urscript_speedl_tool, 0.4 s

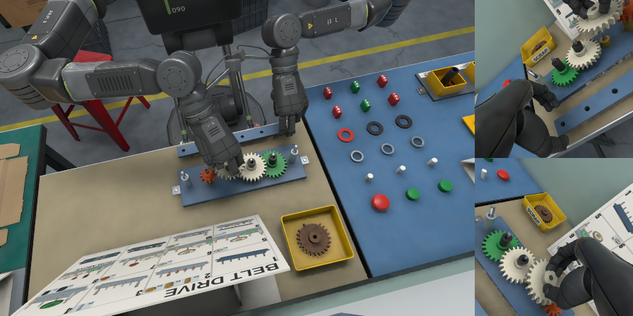R -48 568 284, 0 100 0, 57 0 -82, 17, tips 15 31 124, 23 63 125, 6 62 124, -10 43 56, -22 42 51. L 85 622 420, 0 100 0, -23 0 97, 46, tips 15 -16 124, 24 -77 126, 6 -78 125, -10 -41 66, -22 -39 60. Base. Camera 673, -4 89 45, 100 5 0

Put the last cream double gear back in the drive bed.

speedl(in_tool([0.002, -0.002, 0.086, 0.00, 0.00, 0.00]), a=5) # right
rq_move(250) # right
set_thumb([0.000, 0.000, 0.000]) # right
set_index([0.000, 0.000, 0.000]) # right
set_middle([0.000, 0.000, 0.000]) # right
set_ring([0.000, 0.000, 0.000]) # right
set_little([0.000, 0.000, 0.000]) # right
speedl(in_tool([0.000, 0.000, 0.000, 0.00, 0.00, 0.00]), a=5) # left
rq_move(131) # left
set_thumb([0.000, 0.000, 0.000]) # left
set_index([0.000, 0.000, 0.000]) # left
set_middle([0.000, 0.000, 0.000]) # left
set_ring([0.000, 0.000, 0.000]) # left
set_little([0.000, 0.000, 0.000]) # left
set_base([0.000, 0.000, 0.000])
